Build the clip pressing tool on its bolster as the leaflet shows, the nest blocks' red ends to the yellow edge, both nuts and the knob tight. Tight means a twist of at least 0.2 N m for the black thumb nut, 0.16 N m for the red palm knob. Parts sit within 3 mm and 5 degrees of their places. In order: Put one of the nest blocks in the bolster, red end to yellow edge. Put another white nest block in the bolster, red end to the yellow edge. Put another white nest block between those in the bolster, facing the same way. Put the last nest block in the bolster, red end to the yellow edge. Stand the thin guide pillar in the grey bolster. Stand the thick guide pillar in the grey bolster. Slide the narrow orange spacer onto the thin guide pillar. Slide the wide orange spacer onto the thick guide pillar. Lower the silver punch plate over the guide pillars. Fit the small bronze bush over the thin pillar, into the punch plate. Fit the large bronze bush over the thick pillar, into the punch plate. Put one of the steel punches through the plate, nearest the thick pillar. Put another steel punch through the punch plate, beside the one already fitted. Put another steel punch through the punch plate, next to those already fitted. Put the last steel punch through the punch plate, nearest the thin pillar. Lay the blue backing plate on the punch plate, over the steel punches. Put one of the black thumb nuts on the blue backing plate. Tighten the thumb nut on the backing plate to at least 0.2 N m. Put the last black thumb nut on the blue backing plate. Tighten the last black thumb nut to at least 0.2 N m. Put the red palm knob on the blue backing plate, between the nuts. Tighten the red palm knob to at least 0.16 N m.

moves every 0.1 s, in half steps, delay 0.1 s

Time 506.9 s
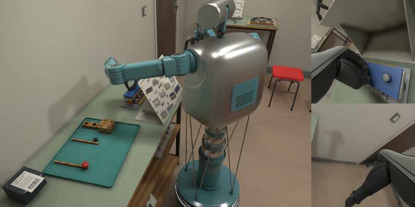C534 R559659660499600500450499586096t515488623i521606624m504606625e620663626 L455690585500600501411500455017t517469624i524437625m506437625e451625509

L503500500498604501500t499483495i499508498m500507497e519502605
L503500500498604501500t498485495i499507498
L501500502498606501500t499486496i499505498m500505498e529492592
L501500502497606502500t499488497i499504499
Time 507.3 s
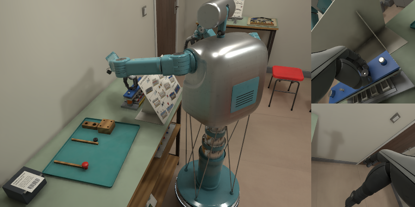C534 R559659660499600500450499586096t515488623i521606624m504606625e620663626 L455690585501600501404500530018t516470624i524437625m506437625e454626530

L503500500498606504500
L503500500500606503500t499486495
L503500500498598501500i499505498e513484528
L501500502498562501500t498487496
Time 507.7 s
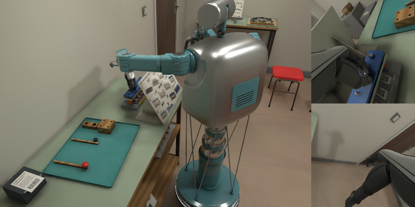C534 R559660660499600500450500586096t515488623i521606624m504606625e620663626 L455690585501600501452500588018t516470624i524437625m506436625e459625543

L500500500500524503500t499485496i499507498m500507498
L500500500500506503500t499481494i499509498m500509497
Lt499480493i499510497m500510496
Lt499481493i498509497m500509496
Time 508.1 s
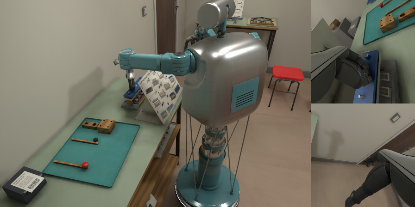C534 R559659660499600500450499586096t515488623i521606624m504606625e620663626 L455690585501600501469500595018t516469624i524437625m506436625e460623544

Lt499486496i499506498m500507497
L500500500500496500500t500495499i500502500m500502500
L500500500500486500500t500501500i500499500m500499500
L502500499500450500500i500498500
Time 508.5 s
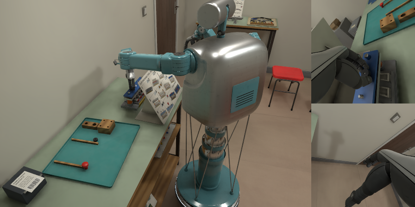C534 R559659660499600500450499586096t515488623i521606624m504606625e620663626 L455690585500600500467500594019t516470624i524437625m507435625e460623545

L500500500500414500500t500501500i500498500m500498500
L499500498500398500500t500502500i500497500m500497500
L499500498500394500500t501502500i500497500e475504449
L499500498500394500500t501502500i500498500
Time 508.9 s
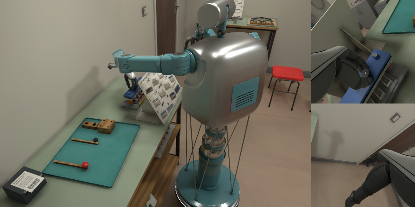C534 R559660660499600500450500586096t515488623i521606624m504606625e620663626 L455690585500600500419500558025t515473624i524433625m507433625e458626540

L499498498500394500500
L499498498502394499500t500501500
L499500498502394499500e478490398
L499500498502394499500t499501500i500499500m500499500
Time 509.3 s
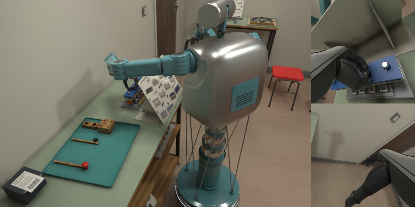C534 R559659660499600500449499586096t515488623i521606624m504606625e620663626 L455690585499600500401499483027t516474624i524432625m507432625e453626523

L500500500502394499500
L500500500502400499500
L500500500501406502500
L502502499501414502500
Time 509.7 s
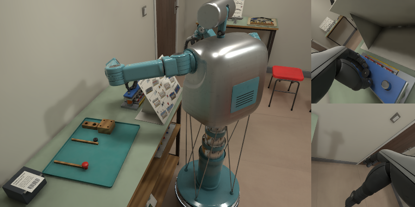C534 R559659660499600500450500586096t515488623i521606624m504606625e620663626 L455690585500600499440499420029t515475624i524431625m507431625e451623503

L502500499503424500500
L502498499502430499500
L501498502502450499500e502490486
L501498502502476499500
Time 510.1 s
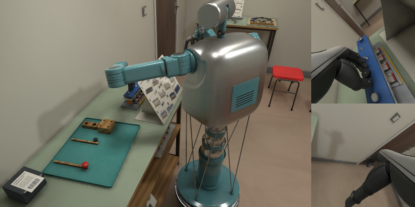C534 R559659660499600500450499586096t515488623i521606624m504606625e620663626 L455690585500600499491499400029t515475624i524431625m507431625e452621493

hold
hold
hold
L500502500500504500500t500495500i499505500m500505500
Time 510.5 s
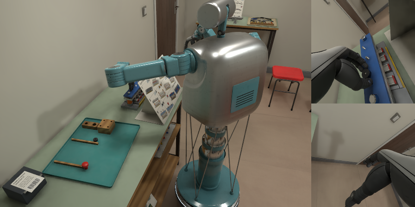C534 R559660660499600500450500586096t515488623i521606624m504606625e620663625 L455689586500600500497500400029t515475624i524431625m507431625e452620493

L500502500500508500500
L500500500500512500500i500505500m500505500
L500498500500518500500t500496499i500501499m499501499
L500500500500536500500t501486496i499506498m499505498
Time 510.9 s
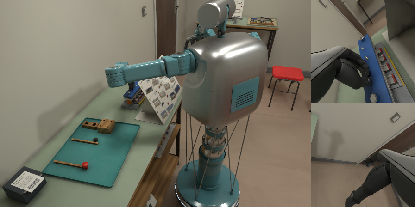C534 R559659660499600500450499586096t515488623i521606624m504606625e620663625 L455690585500600500490500401021t515472624i524435626m507436625e452620493

L500500500500556500500t502476491i498511496m499510495
L500500503500570500500t502475490i498512496m500511495
L500500503500586500500i498513496m500511495
L501498502500598500500t502476491i498513496m500511496
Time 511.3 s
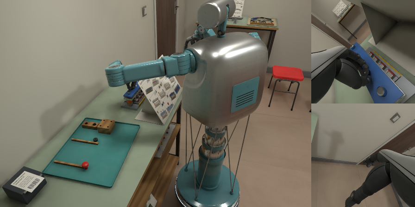C534 R559659660499600500450499586096t515488623i521606624m504606625e620663625 L455690585500600499449499414017t516468623i524436625m506437624e451621498

L501498502500604500500t501477491
L503498500500606500500t501478492i498512496m500510496
L503500500500606500500t501480493i499511497m500509497
L501500502498604501500t500482494i499509497m500508497e519502605
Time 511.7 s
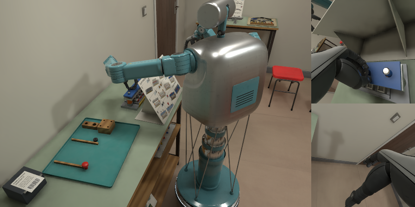C534 R559659660499600500450499586096t515488623i521606624m504606625e620663625 L455690585500600501404501473017t516469624i524437625m506437624e451626515

L501500502500604503500t500484495i499508498m499507497
L502498499500606503500t500486496i498507498m499506498e526492587
L502500499498606501500t500487496i498506498m500505498
L500500500498606504500t500487496
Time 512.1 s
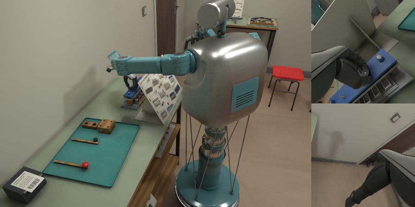C534 R558659660499600500450499586096t515488623i521606624m504606625e620663626 L455690585501600502412500548018t516469624i524437625m506437625e456626535

L500500500498606504500t500487496m500504498e519488543
L499500498498598504500t500486496m500505498
L499500498498562501500t500485495i499507498m500506498
L499500498498524501500t500484495i499508498
